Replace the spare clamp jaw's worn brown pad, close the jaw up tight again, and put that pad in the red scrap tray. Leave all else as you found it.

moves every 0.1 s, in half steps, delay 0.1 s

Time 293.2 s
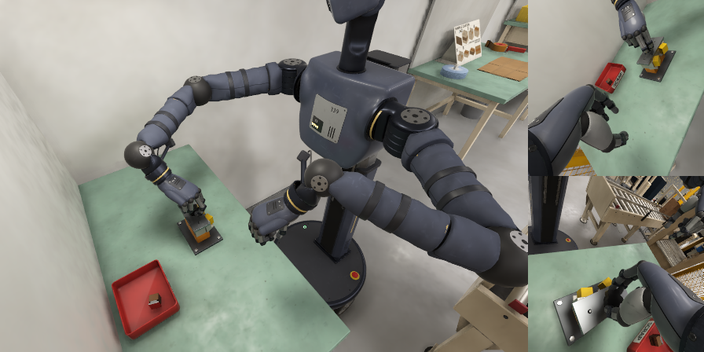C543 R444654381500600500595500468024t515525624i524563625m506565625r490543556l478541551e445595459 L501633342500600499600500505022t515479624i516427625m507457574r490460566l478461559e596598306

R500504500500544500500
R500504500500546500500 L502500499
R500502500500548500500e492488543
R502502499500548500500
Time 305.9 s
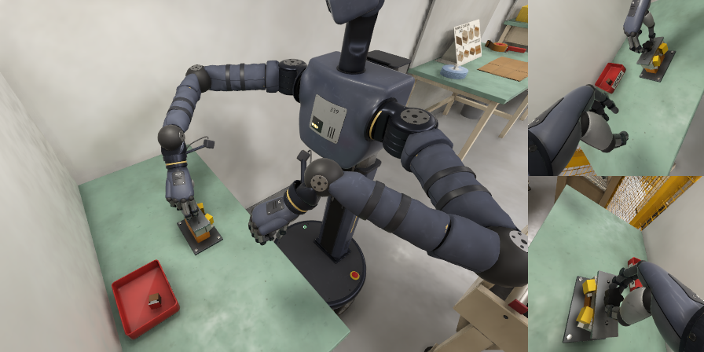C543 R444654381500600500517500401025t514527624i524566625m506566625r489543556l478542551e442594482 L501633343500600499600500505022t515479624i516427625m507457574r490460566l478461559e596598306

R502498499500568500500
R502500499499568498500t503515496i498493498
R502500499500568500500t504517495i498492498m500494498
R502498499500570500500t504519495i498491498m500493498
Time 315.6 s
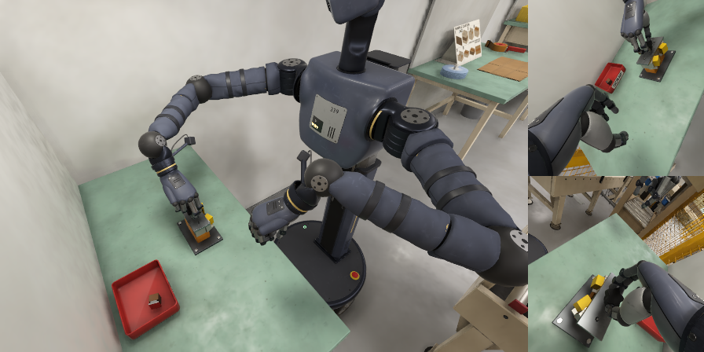C543 R444654381500600500563500423024t515527624i524566625m506565625r490541557l478541552e443599474 L501633343500600499600500505022t515479624i516427625m507457574r490460566l478461559e596598306

R501498502497568500500i498490497r500501499e498468541 L498500501
R501498502497568500500
R501498502500568500500
R501498502502568499500
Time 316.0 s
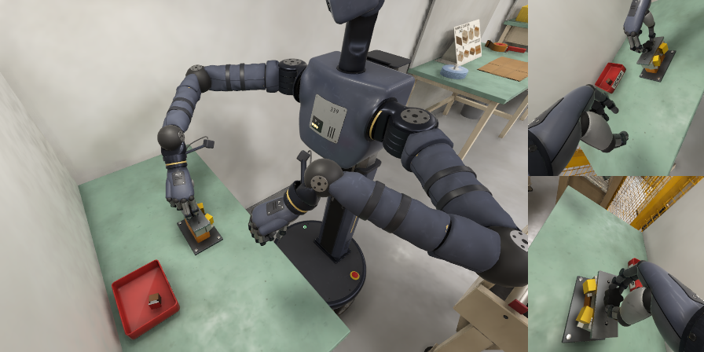C543 R444654381500600499518499402024t514527624i524565625m506565625r490542556l478542551e442594483 L501633342500600499600500505022t515479624i516427625m507457574r490460566l478461559e596597306

R501498502502568499500
R501498502500568500500t504519495r500501500
R501498502500570500500
R501498502500570500500
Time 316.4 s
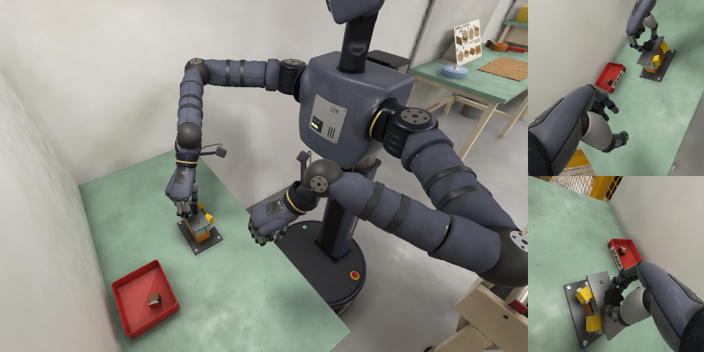C543 R444654381500600500469500405023t513527624i524566625m506565625r490543556l478542551e442589483 L501633342500600500600500505022t515479624i516427625m507457574r490460566l478461559e596598306

R502500499501570502500e499498461
R502500499503570500500
R502500499503568500500
R502498499500568500500e506502441
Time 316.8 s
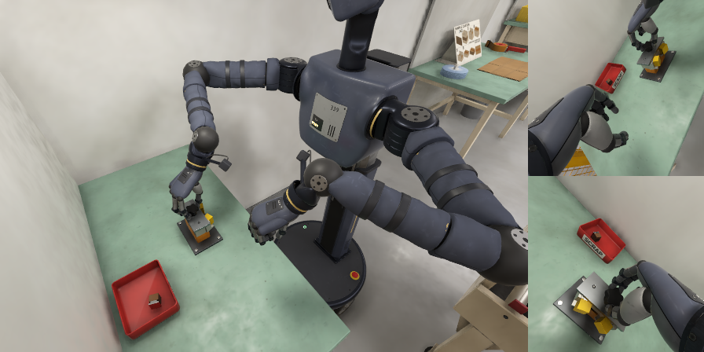C543 R443654381500600499427499432023t514527624i524566626m506566626r490543556l478542551e442589476 L501633342500600499600500505022t515479624i516427625m507457574r490460566l478461559e596596306

R502498499500570500500 L502498499
R502498499503570500500t505518494
R502500499503570500500
R502498499502568499500e516506437
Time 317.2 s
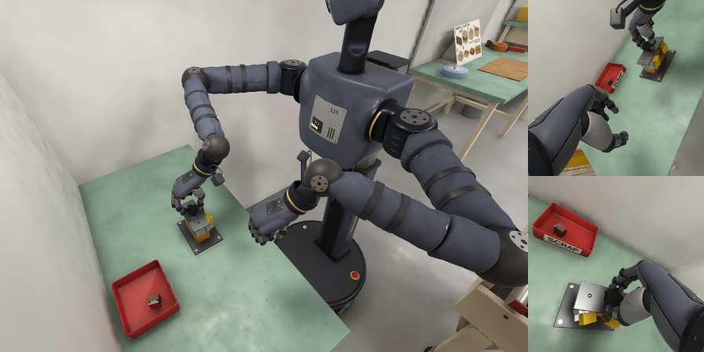C543 R443654381500600499403499475023t514527624i524566625m506566626r490543556l478542551e444590464 L501633342500600499600500505022t515479624i516427625m507457574r490460566l478461559e596598306

R502498499502568499500
R503498498502570499500e520502439
R503498498502570499500e524480438
R503500498502568499500e528460437
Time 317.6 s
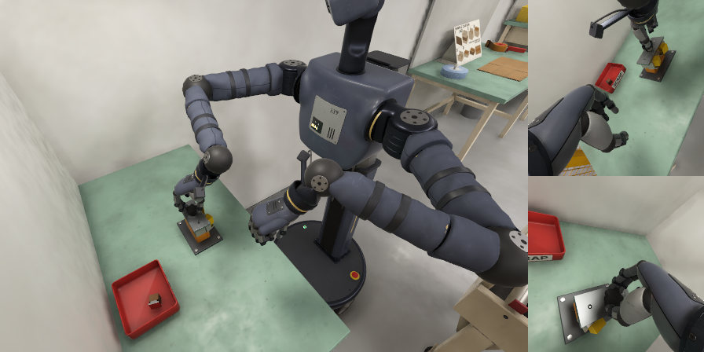C543 R443654381500600499403500525023t514527624i524566625m506565625r490543556l478542551e447592452 L501633342500600499600500505022t515479624i516427625m507457574r490460566l478461559e596598306

R503498498502568499500e527472443
R503498498503570498500
R503498498502566499500t505517495i497488496e524498455
R503498500502544499500e519488471
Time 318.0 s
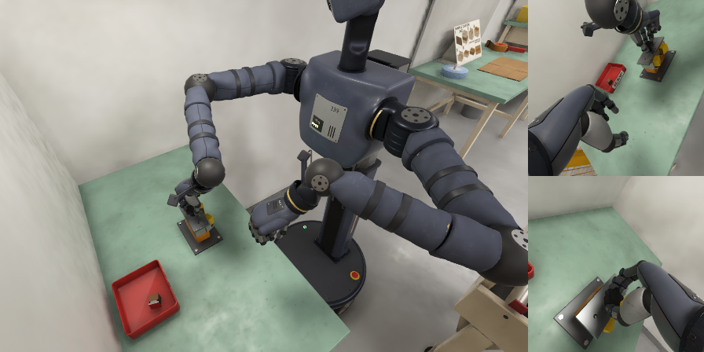C543 R443654381499600500427500568023t515528624i524566626m506565625r490543556l478542551e452587441 L501633342500600499600500505022t515479624i516427625m507457574r490460566l478461559e596597306

L500500500
R502498499500504497500
R502498499
Rt502514496i498490497m500493497
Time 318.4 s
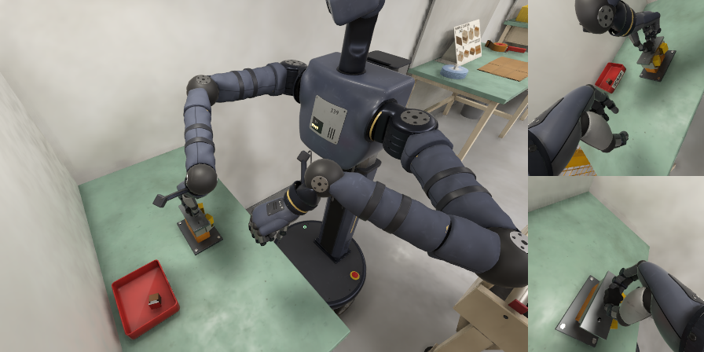C543 R443654382499600500442499581023t516528624i524566625m506565625r490543556l478542551e454586437 L501633342500600499600500505022t515479624i516427625m507457574r490460566l478461559e596598306

Rt501505499i499496499m500497499
Rt500499500i500501500m500501500
Rt500498500i500502500m500502500
Rt500497500i500503500m500503500
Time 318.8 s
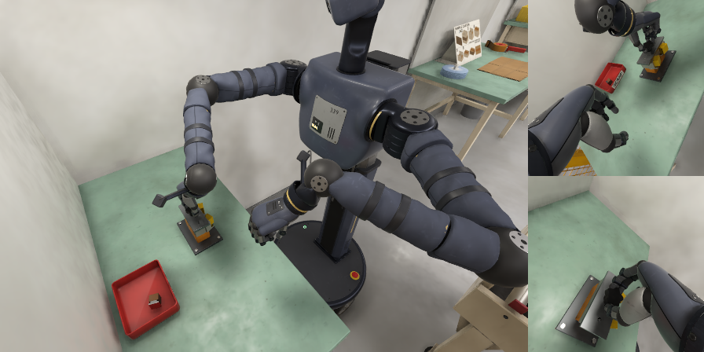C543 R443654382500600500442500581025t516527624i524568625m505566626r490543556l478542551e454586437 L501633342500600499600500505022t515479624i516427625m507457574r490460566l478461559e596598306

Rt500496500i500504500m500504500
Rt500489500i499511499m501513499r500500503l500499501
Rt499488500i499515499m501517499r500497506l501498505
Ri499510500m501512500r500499504l500498504
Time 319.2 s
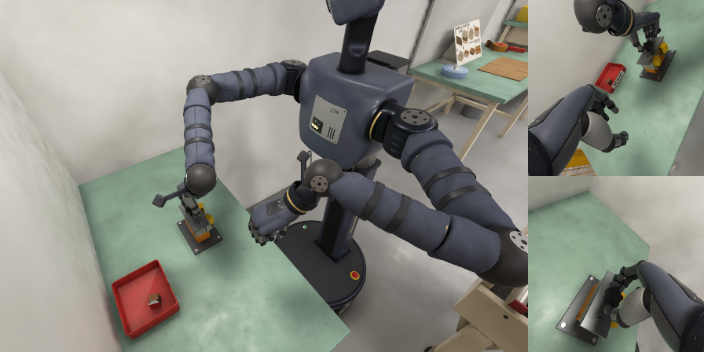C543 R444654381500600500442500581036t516522624i524573625m505572625r490543557l478542551e454586437 L501633342500600499600500505022t515479624i516427625m507457574r490460566l478461559e596598306

Ri500503500m500503500r500498506
Rr500499505l501498503
Rm500498500r500498503
Rr500500502
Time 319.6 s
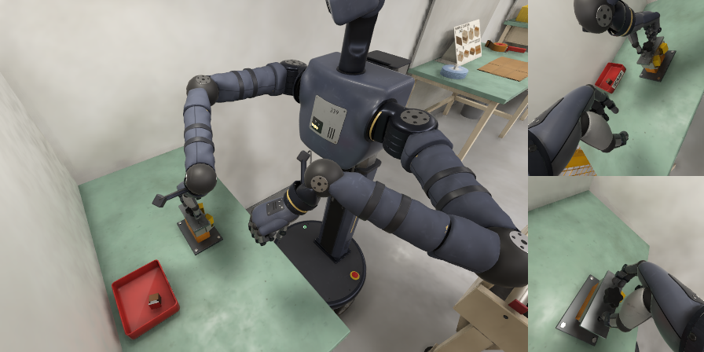C543 R444654381500600500442500581055t515513624i524583625m506583625r490540564l478539555e454586437 L501633342500600499600500505022t515479624i516427625m507457574r490460566l478461559e596598306

Rl500500501
hold
Rl500501501
hold
Rl500501501
hold
R500498500500496500500l500500501
R500498500500462500500l500500501
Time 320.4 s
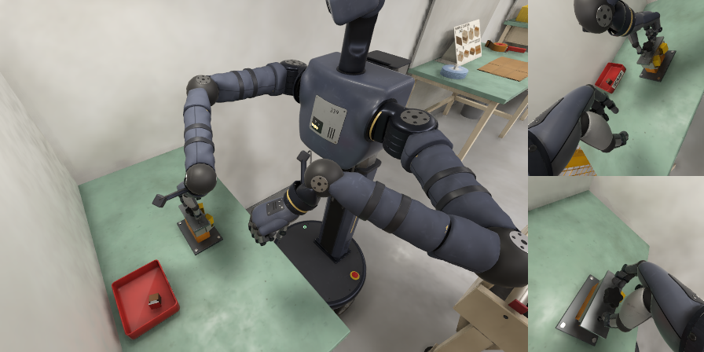C543 R444654381500600500442500581055t515512624i524582625m506582625r490540566l479539559e454586437 L501633342500600499600500505022t515479624i516427625m507457574r490460566l478461559e596598306

R498498501500424500500
R500500503500404500500e476466555
R500500503500398500500
R500500503500398500500
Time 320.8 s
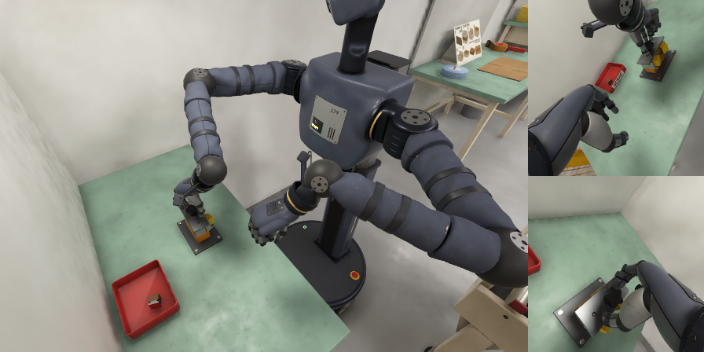C543 R443654381500600500412500547055t515512624i524582625m506582625r490540566l479539560e451582445 L501633342500600500600500505022t515479624i516427625m507457574r490460566l478461559e596598306

R501500502500398500500e475480581
R502500499500398500500
R500498500497400500500e482490587
R501500502499400498500 L501500502
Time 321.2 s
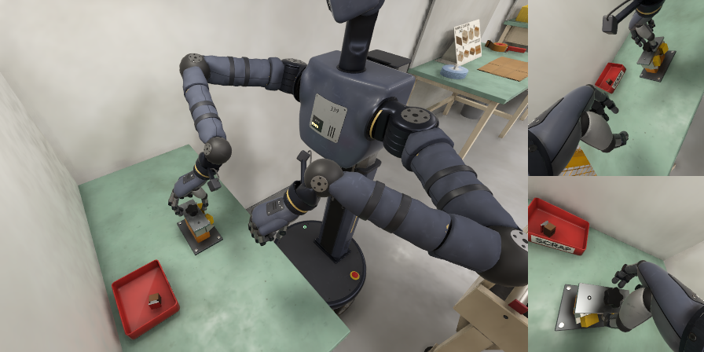C543 R443654381500600501404500473055t515512624i524582625m506582625r490540566l479539560e446577461 L501633342500600499600500505022t515479624i516427625m507457574r490460566l478461559e596597306

R498500501499400498500
R497500500497412500500e496498560
R498500501497424500500e503482535
R500500500500432500500
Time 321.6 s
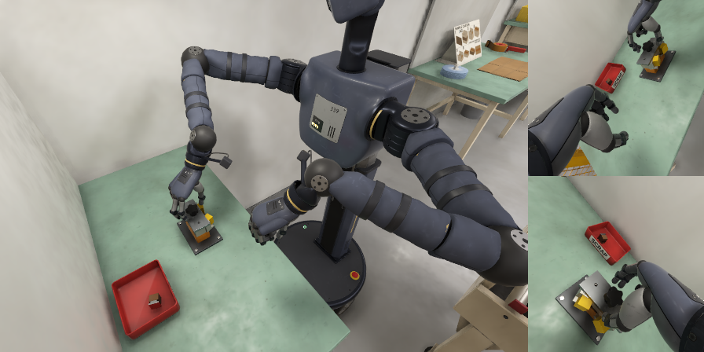C543 R444654381500600500445500416055t515512624i524582625m506582625r490540566l479539560e444577477 L501633343500600499600500505022t515479624i516427625m507457574r490460566l478461559e596597306

R499498498500438500500
R496498498499442498500
R496500498499444498500e491550514
R497500500500440500500e488582514
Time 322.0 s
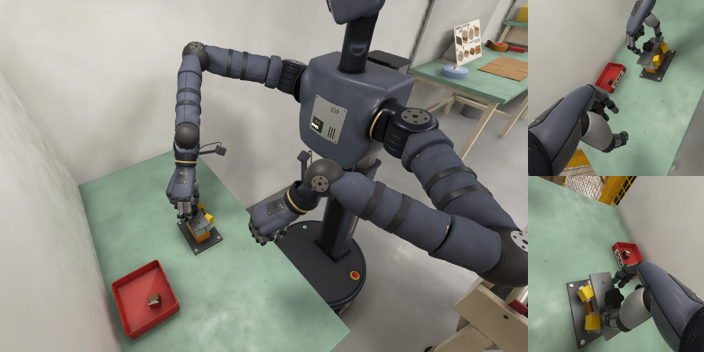C543 R444654381500600500489500401055t515512624i524582625m506582625r490540566l479539560e444576480 L501633342500600499600500505022t515479624i516427625m507457574r490460566l478461559e596598306

R498500501500432500500e490600507
R500500500500426500500e496598488 Le498498501
R500502500500418500500
R500502500500406500500
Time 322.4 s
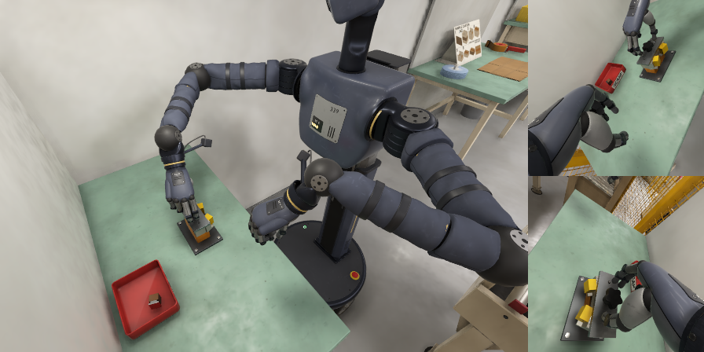C543 R444654381500600500536500407055t515512624i524582625m506582625r490540566l479539560e442594480 L501633343500600499600500505022t515479624i516427625m507457574r490460566l478461559e596597306

R499498498498398501500
R502500499500398500500
R502500499501424502500
R503500500501464502500
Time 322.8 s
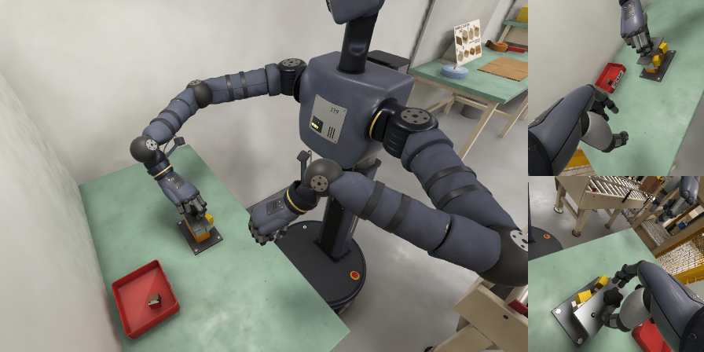C543 R444654381500600499589499454055t515512624i524582625m506582625r490540566l479539560e444602464 L501633342500600499600500505022t515479624i516427625m507457574r490460566l478461559e596597306

hold
hold
R498500501
hold
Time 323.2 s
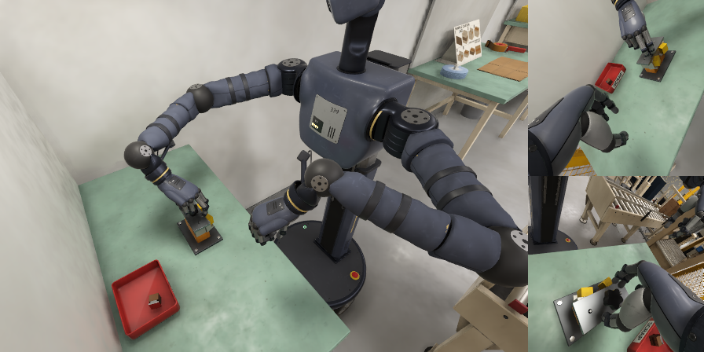C543 R444654381500600499595500468055t515512624i524582625m506582625r490540566l479539560e445602459 L501633342500600499600500505022t515479624i516427625m507457574r490460566l478461559e596597306

hold
hold
Rt500505500i500495500m500495500
hold
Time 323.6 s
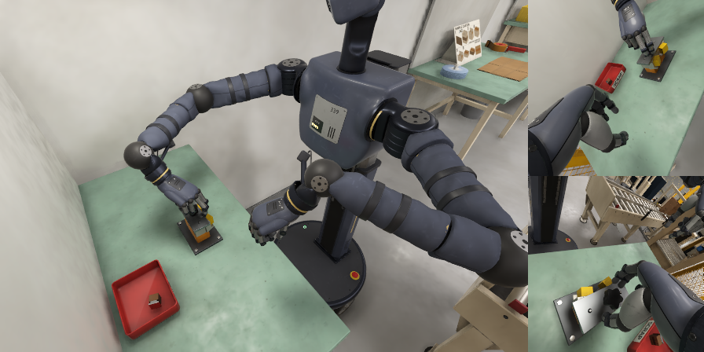C543 R444654381500600500595500468055t515512624i524582625m506582625r490540566l479539560e445602459 L501633342500600499600500505022t515479624i516427625m507457574r490460566l478461559e596597306

Rt500505500i500495500m500495500
Rt500504500i500495500m500495500
Rt500504500m500495500
Ri500496500m500495500
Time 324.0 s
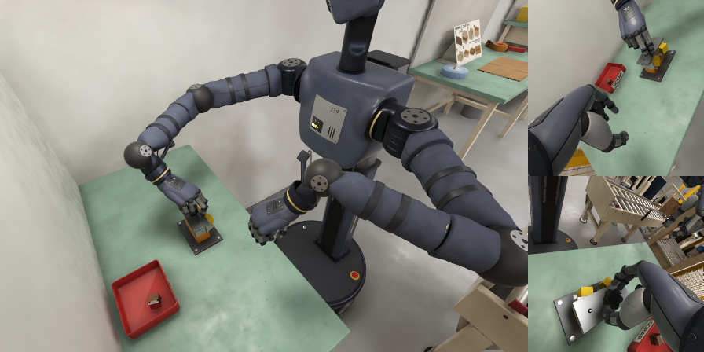C543 R444654381500600500595500468043t515518624i524576625m506576625r490540566l479539560e445602459 L501633342500600499600500505022t515479624i516427625m507457574r490460566l478461559e596597306

Rt500503500i500496500m500495500
Rt500503500i500496500m500495500
Rt500503500i500496500m500495500
Rt500503500i500496500m500495500
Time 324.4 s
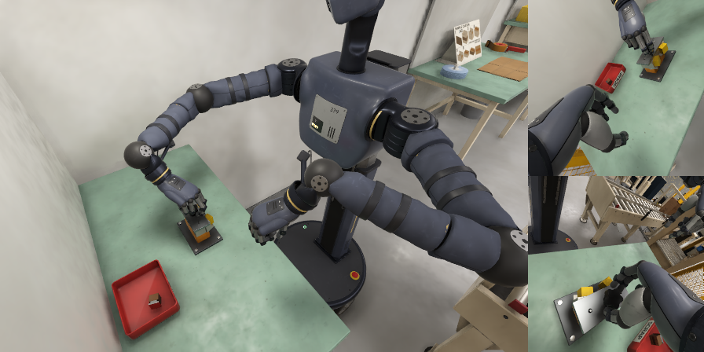C543 R444654381500600500595500468035t515521624i524572625m506570625r490540566l479539560e445602459 L501633342500600499600500505022t515479624i516427625m507457574r490460566l478461559e596597306

Rt500503500i500496500m501500500
Rt500503501i500496501m500501500
R498500501t500499500i500499500
Rt500506499i499498499m500494498r500500499l500500499
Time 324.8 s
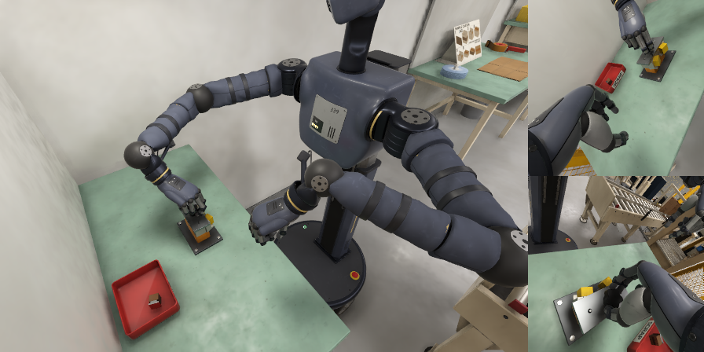C543 R444654381500600500595500468029t515524625i524567626m506568626r490540566l479539560e445602459 L501633342500600499600500505022t515479624i516427625m507457574r490460566l478461559e596597306

Rt501512497i499495498m500491497r500500497l501500497
Rt500508498i499497499m500494498
Rt501509498i499496499m500494498r500500497l501501497
R500498500500506500500t501511498i499494499m500493498r500500497l501500497
R500500500500530500500
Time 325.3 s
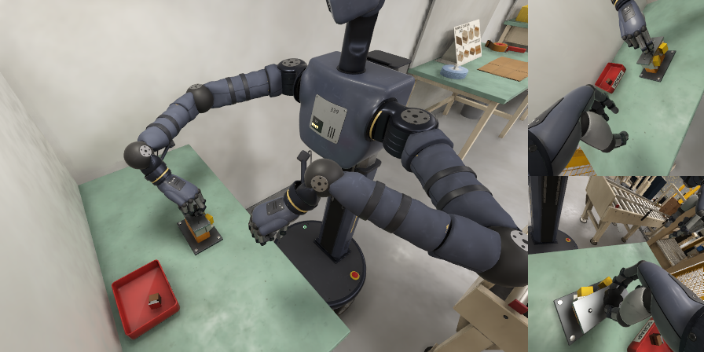C543 R444654381500600500595500468026t515525624i524567625m506567625r490540563l479539557e445602459 L501633342500600499600500505022t515479624i516427625m507457574r490460566l478461559e596597306

R498500501500554500500t501513497i499493499m500492498r500500497l500500498e487494557
R498500501500566500500r500500497l500500498
R498500501499568498500i499493498
R498500501497568500500t502515496i499492498m499491497r500501498l500501498
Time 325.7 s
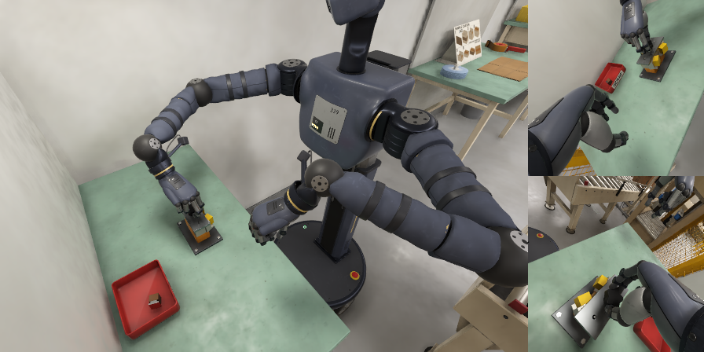C543 R444654381500600500575500434025t515526624i524566626m506566625r490540559l479539553e443601468 L501633343500600499600500505022t515479624i516427625m507457574r490460566l478461559e596598306

R500500503498568501500t502517495i499491497m499490496e495480558
R498498501500568500500t502518495r499501498
R500498500500568500500m500490496r499501499l500501499
R500498500500570500500t503518495i498489497m500491497
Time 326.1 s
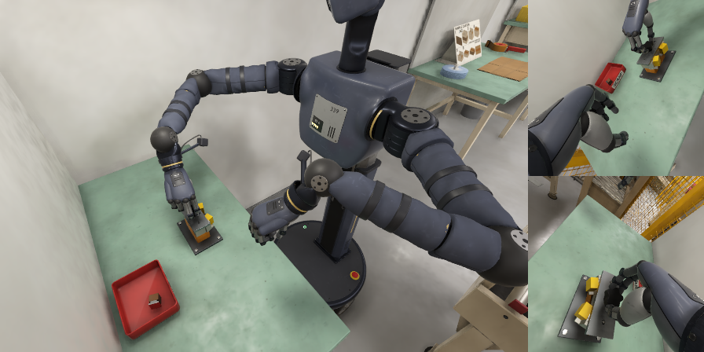C543 R444654381500600500534500406023t514527624i525566625m505564625r490541557l479540552e442598480 L501633342500600500600500505022t515479624i516427625m507457574r490460566l478461559e596597306

R502498499500568500500t502512497i498492498m501494498r500501499l500501499
R502498499500568500500r500501499e500464507
R501500502500568500500
R501500502500568500500t503515496i498491498m500493498r500501499
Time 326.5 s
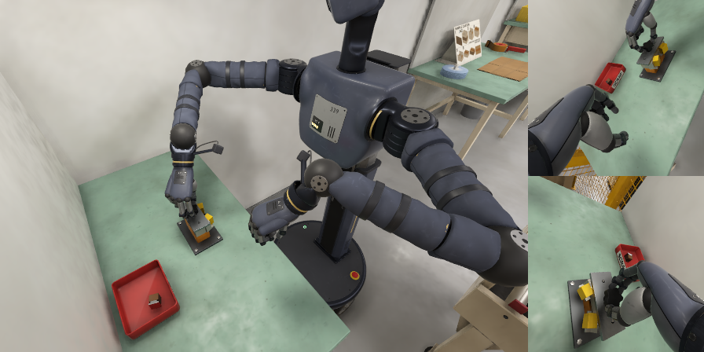C543 R444654381500600500485500401023t515527624i525566625m506564625r490542556l478541551e442591484 L501633342500600499600500505022t515479624i516427625m507457574r490460566l478461559e596597306

R503498500500570500500t503517495i497489497m500492497
R503498500500570500500t503518495i497488497m500491497r500501500
R503500500500570500500
R503500500500568500500e502500452
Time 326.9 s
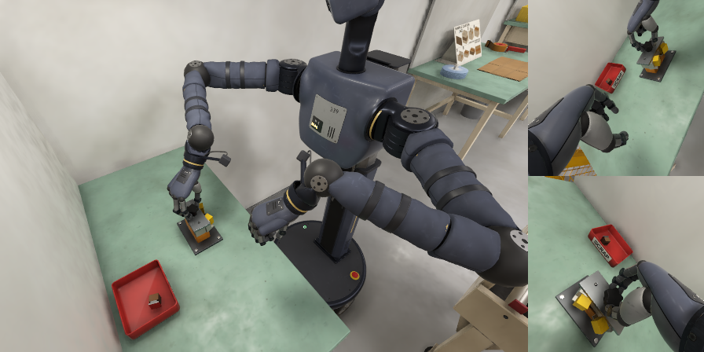C543 R443654381500600499439499421023t515527624i524566625m506564625r490543556l478542551e442590481 L501633342500600499600500505022t515479624i516427625m507457574r490460566l478461559e596597306

R503500500500568500500t503518495
R503500500502570499500
R503500498502570499500
R503500498502568499500e512502432 L502500499
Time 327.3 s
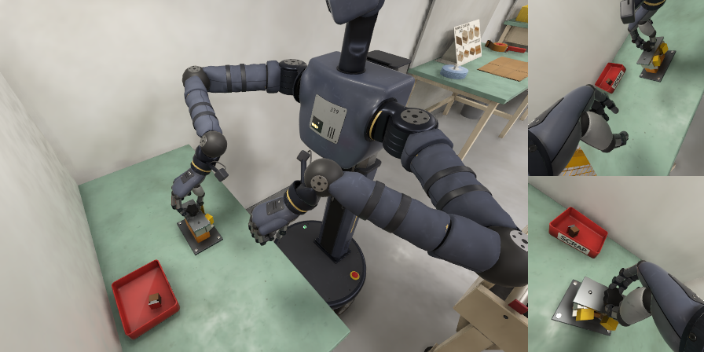C543 R443654381500600499411499454023t515527624i524566626m506564625r490543556l478542551e443591471 L501633343500600499600500505022t515479624i516427625m507457574r490460566l478461559e596597306

R502500499502568499500
R503500498503568500500
R503500498503570498500
R503500498502570499500e520498439
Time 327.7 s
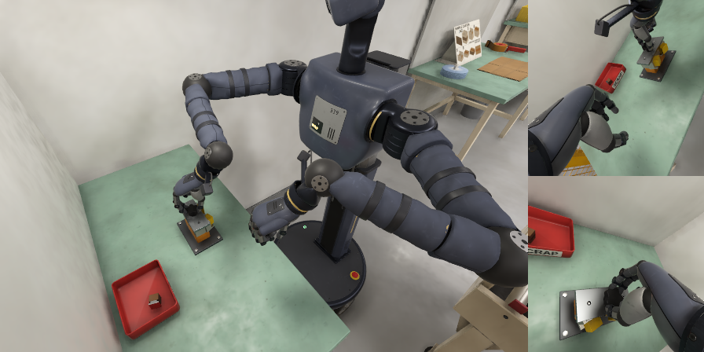C543 R443654381499600499400499509023t514527624i524566626m506564625r490543556l478542551e445593458 L501633342500600499600500505022t515479624i516427625m507457574r490460566l478461559e596598306

R504500499502568499500e524472438 Le504492499
R504500499502568499500e527460438
R504500499502570499500e527476446
R503500498502570499500e526488451
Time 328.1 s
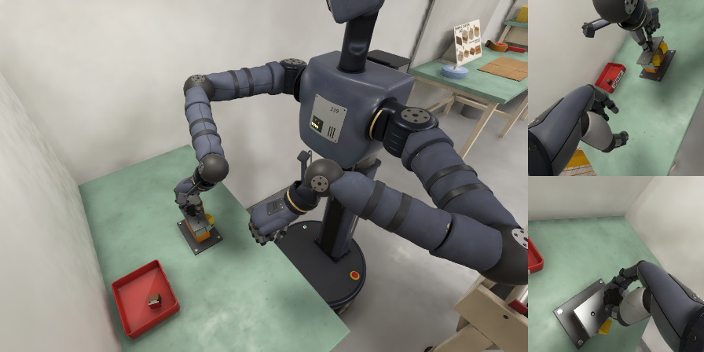C543 R443654382499600499417499556023t515527624i524566626m506564625r490543556l478542551e450589446 L501633342500600499600500505022t515479624i516427625m507457574r490460566l478461559e596597306

R502500499500562497500e522492459 L498500501
R502500499500538497500
hold
Rt505518495
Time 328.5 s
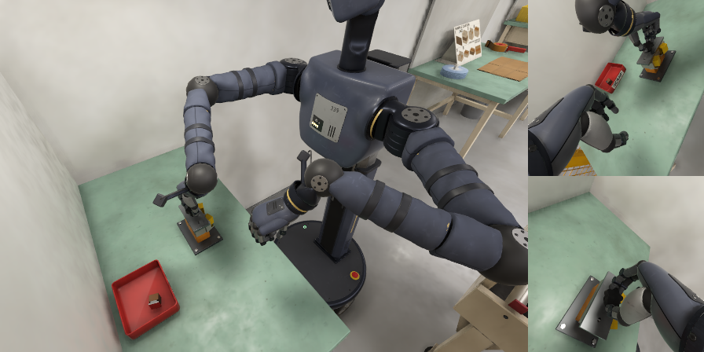C543 R443654382499600500441500581022t514527624i524566626m506564625r490543556l478542551e454587438 L501633342500600499600500505022t515479624i516427625m507457574r490460566l478461559e596596306

hold
Rt503513497i498491498m500494498
Rt500504499i499497499m500498499
Rt499499500i500501500m500501500
Rt499498500i500502500m500502500
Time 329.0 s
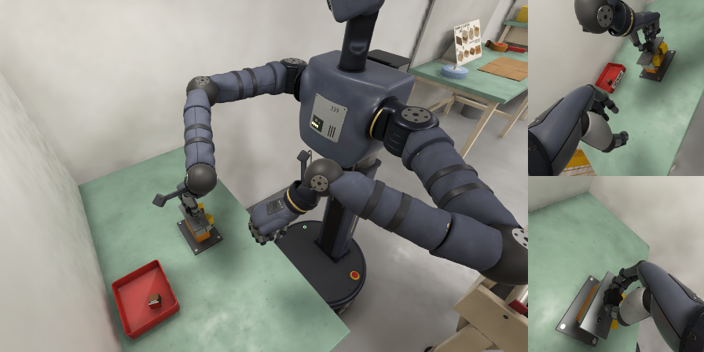C543 R443654382499600500442500581023t515527624i524567626m505564625r490543556l478542551e454587438 L501633343500600499600500505022t515479624i516427625m507457574r490460566l478461559e596596306

Rt500497500i500503500m500504500
Rt500496500i500504500m500506500
Rt500487500i500513499m501516500r500500503l500499501
Ri499516499m501519499r500499504l500498505
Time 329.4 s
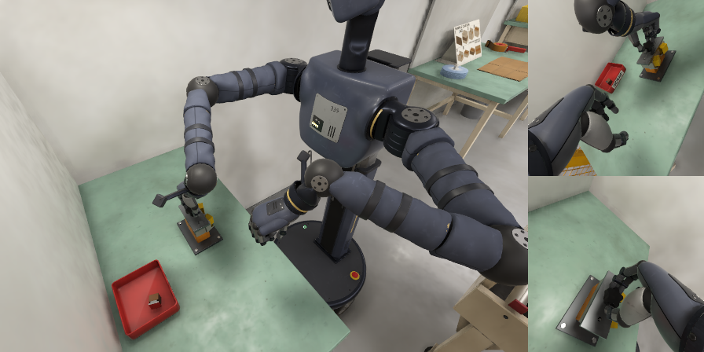C543 R443654381499600500442500581032t515523624i525571626m505569625r490543556l478542551e454587438 L501633342500600499600500505022t515479624i516427625m507457574r490460566l478461559e596596306

Ri499510499m501512499r500498507l500499504
Ri499502500m500503500r500499504l501499506
Rr500500503
Rr500500502l501499504
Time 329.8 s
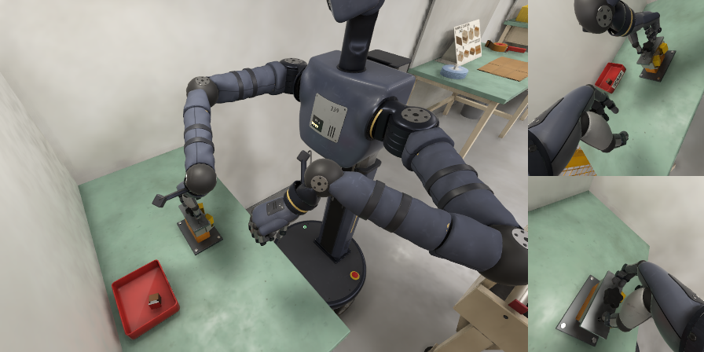C543 R443654381500600500442500581056t515512624i524583625m506583625r490541562l479540556e454587438 L501633342500600499600500505022t515479624i516427625m507457574r490460566l478461559e596596306

Rm500499500l500500502
Rr500500502
Rr500499501
Rr500499501
Rr500499501
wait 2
R500500503500490500500
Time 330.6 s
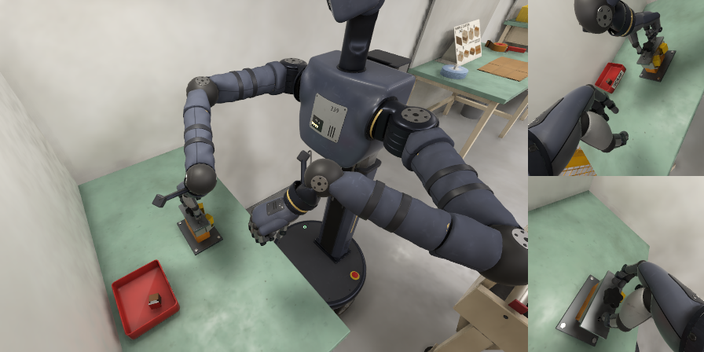C543 R443654382500600500442500581055t515512624i524582625m506582625r490540566l479539559e454587438 L501633342500600499600500505022t515479624i516427625m507457574r490460566l478461559e596596306

R501500502500454500500
R500498500500418500500e480470544
R501498502500402500500
R501498502500400500500
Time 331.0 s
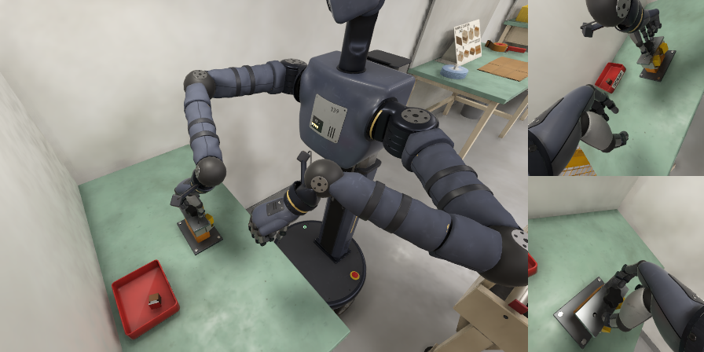C543 R443654381500600500414500551055t515512624i524582625m506582625r490540566l479539559e452584442 L501633342500600500600500505022t515479624i516427625m507457574r490460566l478461559e596597306

R500498500500398500500e474474573
R500500500500398500500
R500500500500400500500e479486587
R500502500499400498500
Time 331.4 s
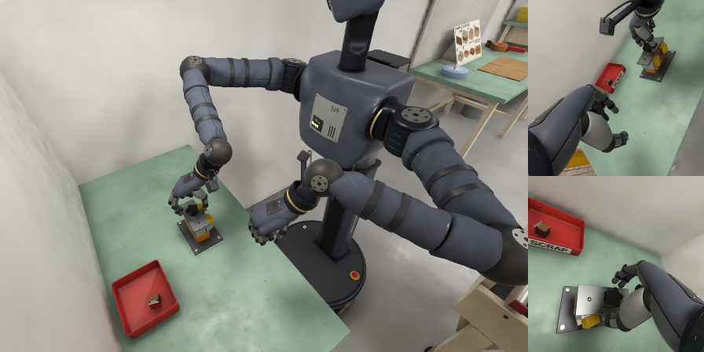C543 R444654381500600501402500478055t515512624i524582625m506582625r490540566l479539559e446579458 L501633342500600500600500505022t515479624i516427625m507457574r490460566l478461559e596596306

R500498500499398498500e487496587
R498498501499402498500
R500500503497412500500e499488553
R498502501499424498500
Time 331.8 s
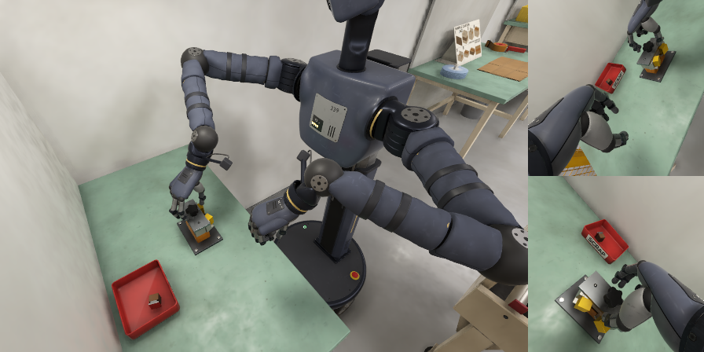C543 R444654381500600501442501419055t515512624i524582625m506582625r490540566l479539559e443578475 L501633343500600499600500505022t515479624i516427625m507457574r490460566l478461559e596596306

R497498500499432498500
R496498498499438498500
R496498498498440501500
R499498498498440501500e491558511
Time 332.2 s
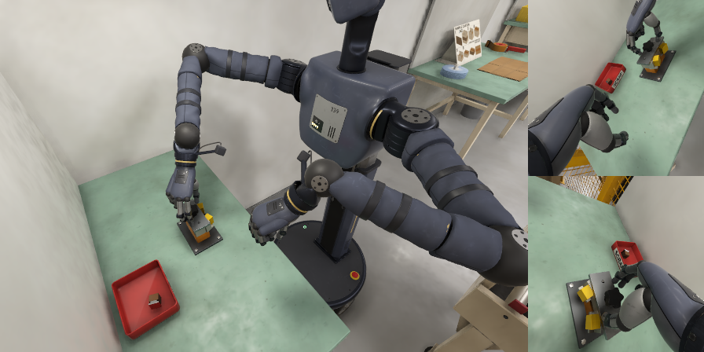C543 R444654381500600500487500401055t515512624i524582625m506582625r490540566l479539559e444576480 L501633342500600499600500505022t515479624i516427625m507457574r490460566l478461559e596597306

R499500498500436500500e490590510
R498502501500428500500e494604495 Le500502500
R498502501500420500500e500592473
R498502501500410500500
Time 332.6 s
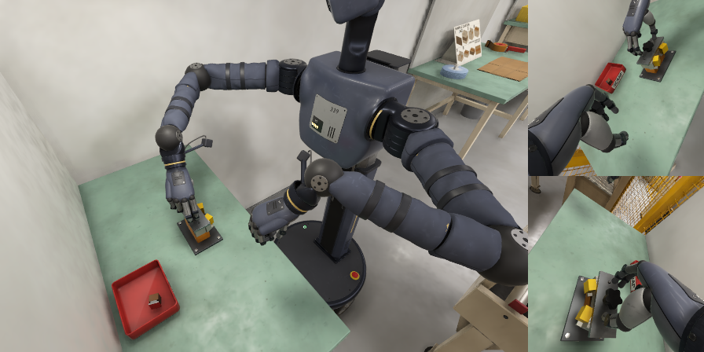C543 R444654381500600500536500407055t515512624i524582625m506582625r490540566l479539559e442592481 L501633343500600499600500505022t515479624i516427625m507457574r490460566l478461559e596597306

R500500500500402500500
R502500499500398500500
R500498497500406500500
R500498497500442500500
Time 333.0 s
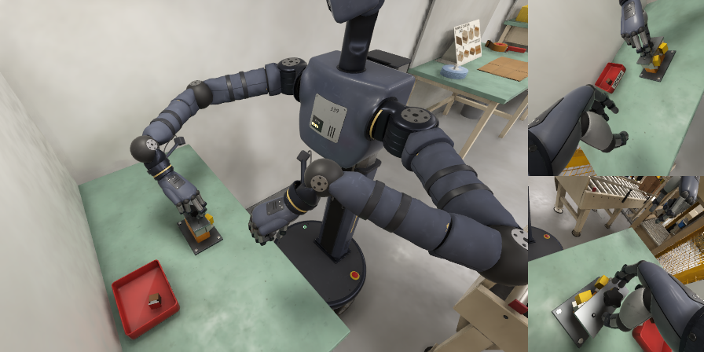C543 R444654382500600499584500445055t515512624i524582625m506582625r490540566l479539559e444602467 L501633343500600499600500505022t515479624i516427625m507457574r490460566l478461559e596597306

R500498500501480502500
hold
hold
R497500500
